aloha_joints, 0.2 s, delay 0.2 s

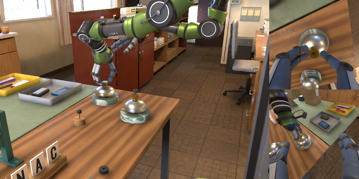R joints 14 8 91 69 -104 30, 591 -146 213, 61 58 -54, 65 -76 -7, 126, tips 0 -75 146, 12 74 147, -12 74 147. L joints -14 38 43 37 -97 67, 617 16 99, 0 0 -100, -60 -80 0, 33, tips 0 25 146, 12 -24 147, -12 -24 147. Torso joints 742. Camera 216 1053 465, 23 -91 -35, -97 -24 0
[-0.252, 0.666, 0.754, 0.637, -1.699, 1.166, 0.26, 0.000, 0.025, 0.146, 0.012, -0.024, 0.147, -0.012, -0.024, 0.147, 0.249, 0.132, 1.591, 1.213, -1.808, 0.517, 1.00, 0.000, -0.075, 0.146, 0.012, 0.074, 0.147, -0.012, 0.074, 0.147, 0.742]

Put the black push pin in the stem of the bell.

[-0.257, 0.429, 1.149, 0.628, -1.243, 1.991, 0.21, 0.000, 0.021, 0.145, 0.012, -0.021, 0.146, -0.012, -0.022, 0.147, 0.249, 0.132, 1.590, 1.213, -1.808, 0.517, 1.00, 0.000, -0.075, 0.146, 0.012, 0.074, 0.147, -0.012, 0.074, 0.147, 0.742]
